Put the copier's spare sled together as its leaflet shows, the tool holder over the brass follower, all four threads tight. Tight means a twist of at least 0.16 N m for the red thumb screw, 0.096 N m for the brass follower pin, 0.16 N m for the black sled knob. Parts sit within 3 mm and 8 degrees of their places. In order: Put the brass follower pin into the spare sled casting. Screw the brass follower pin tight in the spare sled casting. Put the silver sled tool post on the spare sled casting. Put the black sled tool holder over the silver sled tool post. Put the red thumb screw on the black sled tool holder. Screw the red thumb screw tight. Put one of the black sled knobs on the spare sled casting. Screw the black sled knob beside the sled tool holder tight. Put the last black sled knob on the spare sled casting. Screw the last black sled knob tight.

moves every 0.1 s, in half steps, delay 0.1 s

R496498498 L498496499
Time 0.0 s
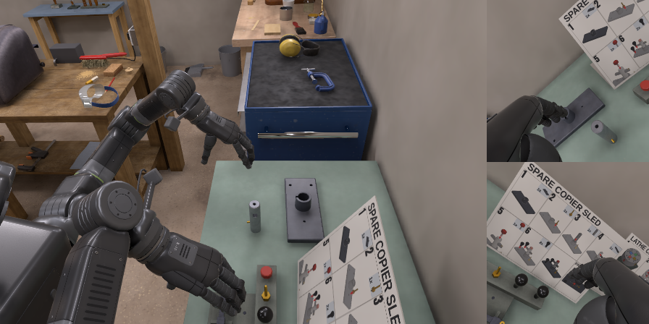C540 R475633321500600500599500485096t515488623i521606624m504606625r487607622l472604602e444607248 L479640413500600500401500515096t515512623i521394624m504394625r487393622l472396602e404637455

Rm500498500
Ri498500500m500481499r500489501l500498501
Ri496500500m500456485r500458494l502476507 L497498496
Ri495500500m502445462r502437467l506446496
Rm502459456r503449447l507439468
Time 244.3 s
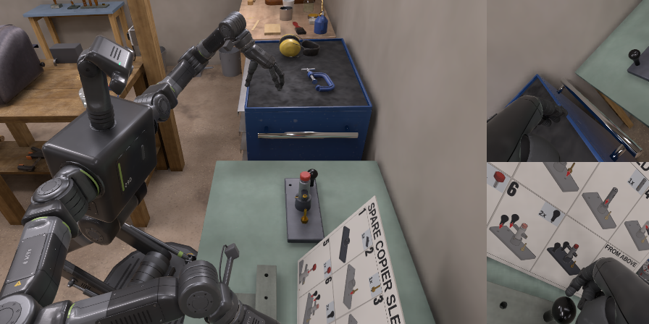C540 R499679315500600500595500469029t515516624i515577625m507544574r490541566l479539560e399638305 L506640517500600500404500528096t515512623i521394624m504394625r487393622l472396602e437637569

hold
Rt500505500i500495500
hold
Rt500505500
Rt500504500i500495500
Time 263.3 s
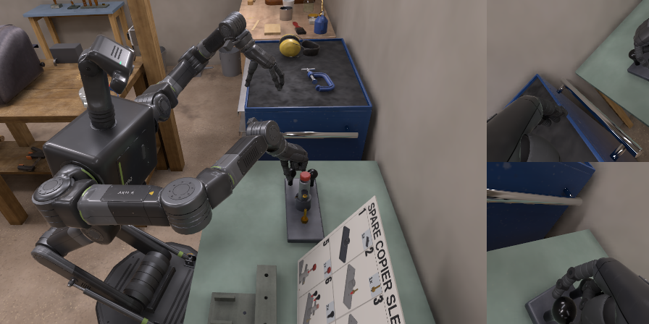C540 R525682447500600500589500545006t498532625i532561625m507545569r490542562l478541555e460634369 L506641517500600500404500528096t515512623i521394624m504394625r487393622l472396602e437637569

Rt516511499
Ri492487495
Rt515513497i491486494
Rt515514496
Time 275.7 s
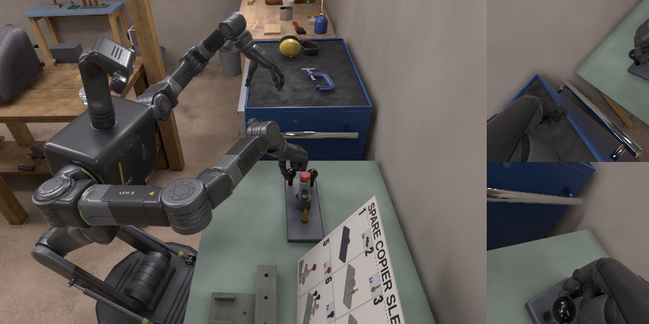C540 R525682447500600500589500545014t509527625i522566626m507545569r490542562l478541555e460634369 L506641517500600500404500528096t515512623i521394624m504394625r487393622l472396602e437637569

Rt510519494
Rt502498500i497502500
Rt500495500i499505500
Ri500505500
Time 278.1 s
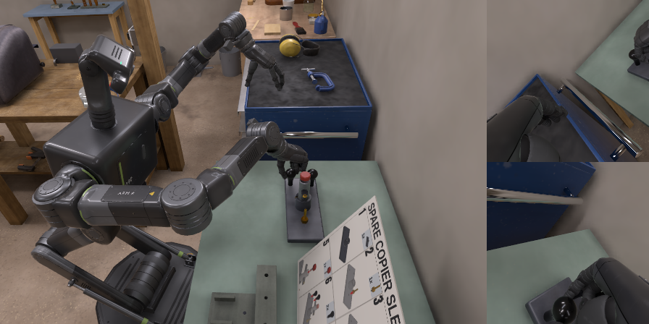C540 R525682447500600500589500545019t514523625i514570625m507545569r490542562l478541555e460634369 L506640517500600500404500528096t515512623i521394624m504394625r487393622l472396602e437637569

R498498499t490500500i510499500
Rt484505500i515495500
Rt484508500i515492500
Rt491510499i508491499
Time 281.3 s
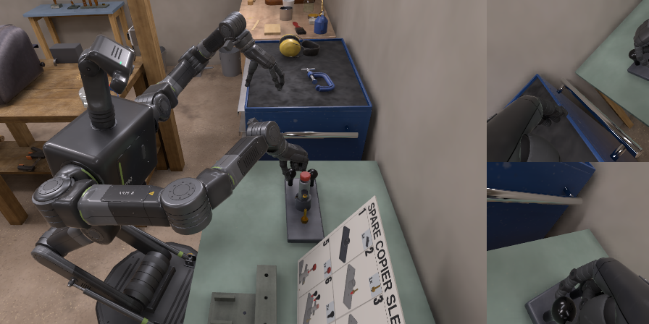C540 R525682447500600500589500545012t504528625i526564626m507545569r490542562l478541555e460634369 L506641517500600500404500528096t515512623i521394624m504394625r487393622l472396602e437637569

Rt514518494
Ri495483494
Rt510519494
Rt503499499i496501500
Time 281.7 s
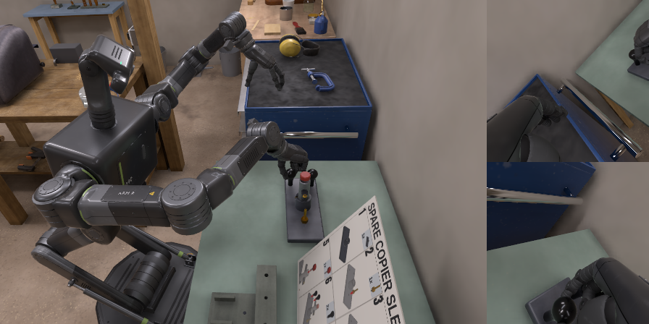C540 R525682447500600500589500545015t513526625i517567625m507545569r490542562l478541555e460634369 L506641517500600500404500528096t515512623i521394624m504394625r487393622l472396602e437637569

Rt501496499i499504500
Rt500495500i500505500
R496496498t496497500i505503500
Rt488501500i511499500
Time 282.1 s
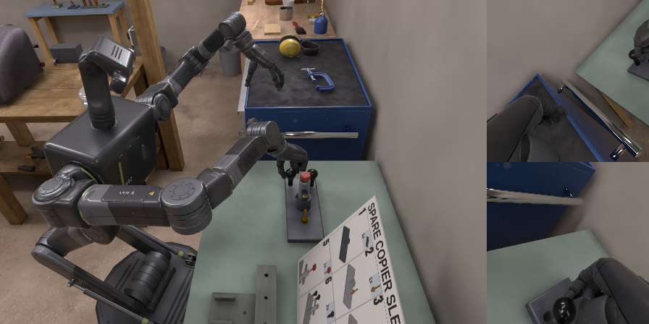C540 R525682448500600500589500545022t514522624i515571625m507545569r490542562l478541555e460634369 L506640517500600500404500528096t515512623i521394624m504394625r487393622l472396602e437637569

Rt484506500i516494500
Rt484509500i514492500
Rt494510500i507491499
Rt505514500i497487498
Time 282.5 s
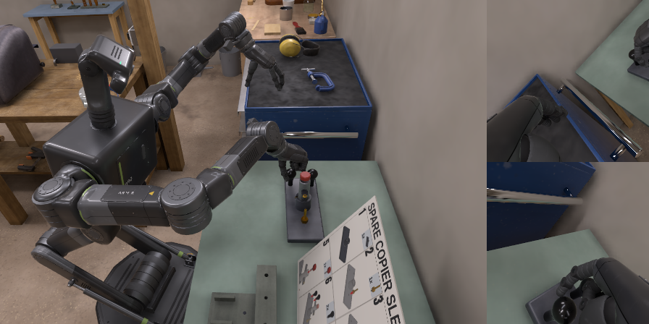C540 R525682447500600500589500545013t496527625i532566625m507545569r490542562l478541555e460634369 L506641517500600500404500528096t515512623i521394624m504394625r487393622l472396602e437637569

Rt513517498i491483495
Rt516512500
Rt516511499i492487495
Ri492487495
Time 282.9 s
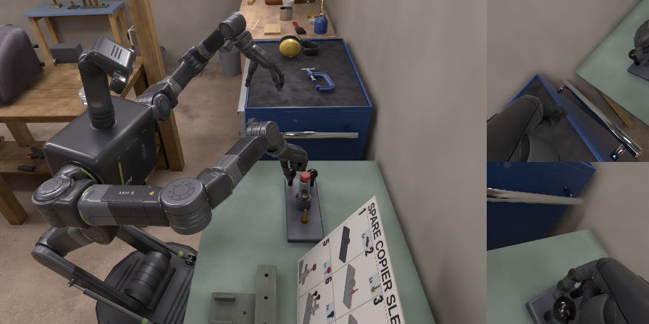C540 R525682447500600500589500545007t499531625i531561625m507545569r490542562l478541555e460634369 L506640517500600500404500528096t515512623i521394624m504394625r487393622l472396602e437637569

Rt515513497i491486494
Rt515514496i491486494
Rt515515495
Rt514517495i493484494
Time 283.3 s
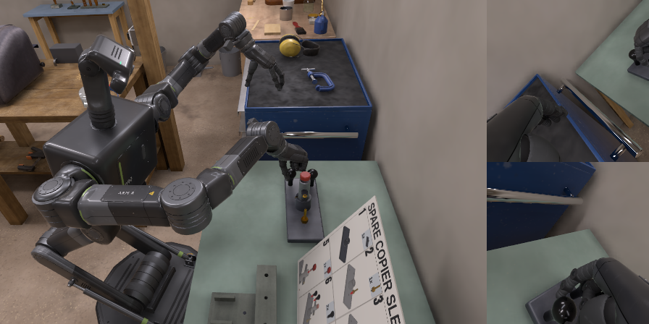C540 R525682448500600500589500545013t506527625i524565625m507545569r490542562l478541555e460634369 L506641517500600500404500528096t515512623i521394624m504394625r487393622l472396602e437637569

Rt513518494i495483494
Ri496483494
Rt504499499i496501499
Rt502497500i498503500
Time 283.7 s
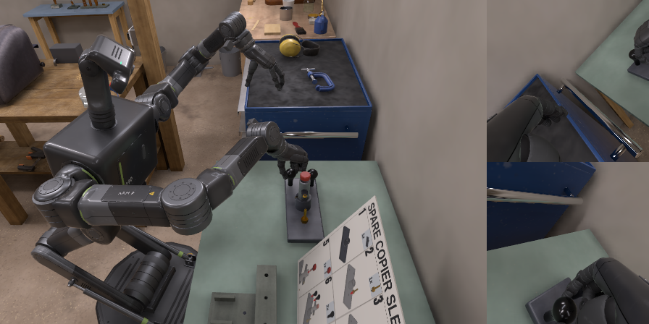C540 R525682448500600500589500545015t514526625i516567625m507545569r490542562l478541555e460634369 L506641517500600500404500528096t515512623i521394624m504394625r487393622l472396602e437637569

Rt500495500i499505500
Rt498497500i502503500
Rt491499500i508500500
Rt485504500i514496500
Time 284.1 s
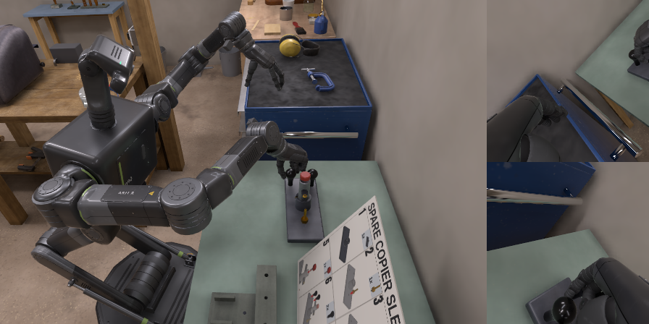C540 R525682447500600500589500545022t513521625i516572625m507545569r490542562l478541555e460634369 L506640517500600500404500528096t515512623i521394624m504394625r487393622l472396602e437637569

Rt483508500i516492500
Rt489509500i510491500
Rt500512499i501489498
Rt511516499i493485496
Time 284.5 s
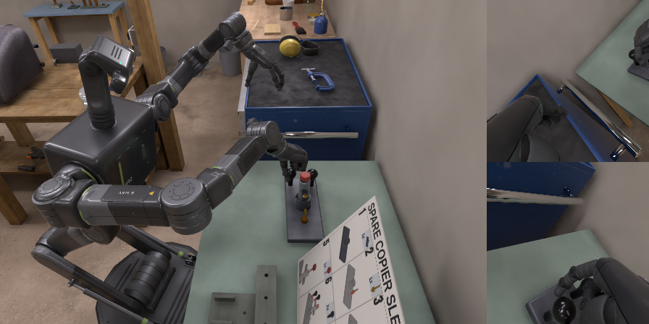C540 R525682447500600500589500545011t496528625i533563625m507545569r490542562l478541555e460634369 L506641517500600500404500528096t515512623i521394624m504394625r487393622l472396602e437637569

Rt514517497i490483494
Rt516511499i492486495
Rt516511499i492487495
Rt516512498i492487495
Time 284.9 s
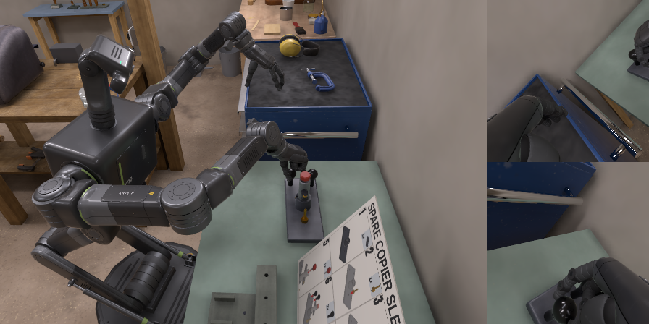C540 R525682447500600500589500545007t500531625i530561625m507545569r490542562l478541555e460634369 L506641517500600500404500528096t515512623i521394624m504394625r487393622l472396602e437637569

Rt515513497i491486494
Rt515515496i492485494
Rt515516495i493484494
Rt513518494i494484494
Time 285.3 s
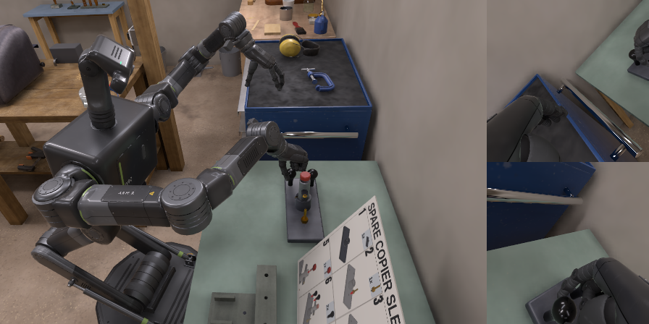C540 R525682447500600500589500545013t507527625i523565626m507545569r490542562l478541555e460634369 L506641517500600500404500528096t515512623i521394624m504394625r487393622l472396602e437637569

Rt512519494
hold
Rt502498500i497502500
Rt501495500i498505500
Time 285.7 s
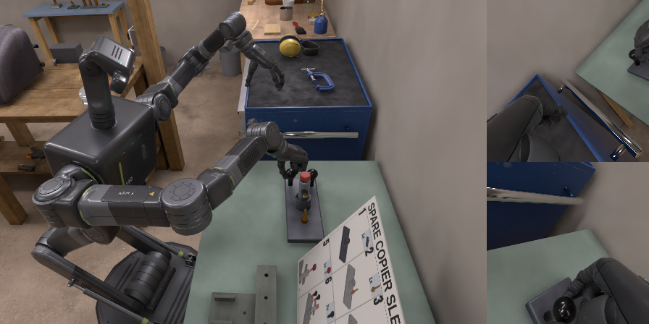C540 R525683447500600500589500545015t514526625i516567625m507545569r490542562l478541555e460634369 L506640517500600500404500528096t515512623i521394624m504394625r487393622l472396602e437637569

Rt499495500i499505500
Rt494497499i505502499
Rt487502500i512498500
Rt483507500i516493500
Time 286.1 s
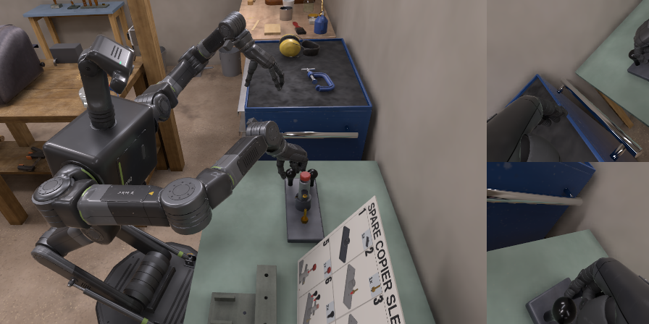C540 R525682448500600500589500545022t511521624i518572625m507545569r490542562l478541555e460634369 L506640517500600500404500528096t515512623i521394624m504394625r487393622l472396602e437637569

Rt486509500i514492500
Rt496511499i505490499
Rt507514499i496486497
Rt514517498i491483495
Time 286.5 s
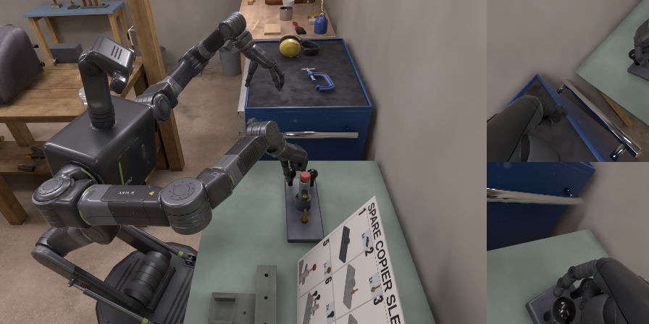C540 R525682447500600500589500545007t496531624i533562625m507545569r490542562l478541555e460634369 L506641517500600500404500528096t515512623i521394624m504394625r487393622l472396602e437637569

Rt516511500i491486496
Rt516511499
Ri492487495
R498498499t515513497i492486494
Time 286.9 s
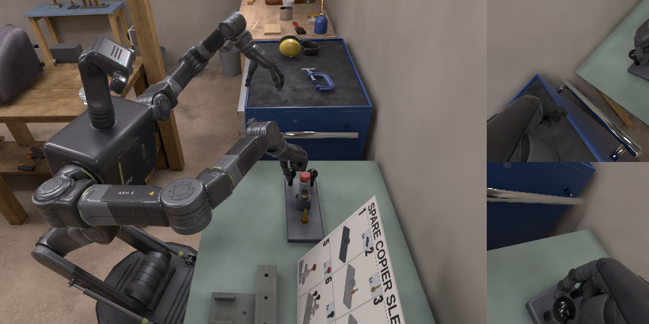C540 R525682447500600500589500545009t501530625i530562626m507545569r490542562l478541555e460634369 L506640517500600500404500528096t515512623i521394624m504394625r487393622l472396602e437637569

Rt515514496i491485493
Rt515516495i491485493
Rt515517495
Rt513518494i495483494
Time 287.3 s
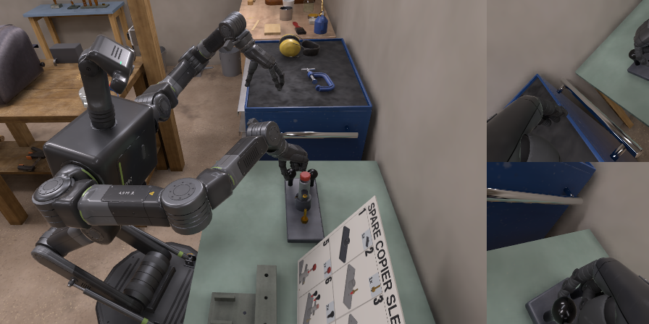C540 R525682448500600500589500545014t508526625i521566625m507545569r490542562l478541555e460634369 L506641517500600500404500528096t515512623i521394624m504394625r487393622l472396602e437637569

Rt511519494
Rt503499499i496501500
Rt501497499i499504500
Rt500495500i500505500
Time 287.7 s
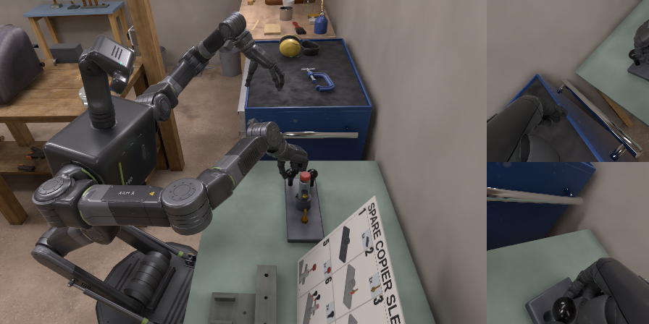C540 R525683447500600500589500545017t515524625i515568625m507545569r490542562l478541555e460634369 L506640517500600500404500528096t515512623i521394624m504394625r487393622l472396602e437637569

Rt496497500i503503500
Rt489500500i509500500
Rt484505500i515495500
Rt484509500i515492500
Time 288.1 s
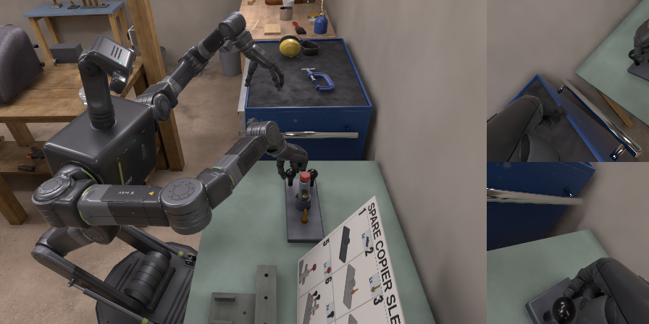C540 R525682447500600500589500545022t508521624i521571625m507545569r490542562l478541555e460634369 L506640517500600500404500528096t515512623i521394624m504394625r487393622l472396602e437637569

Rt492510500i509491500
Rt503513499i499488498
Rt512516499i492484496
Rt514517498i490483494
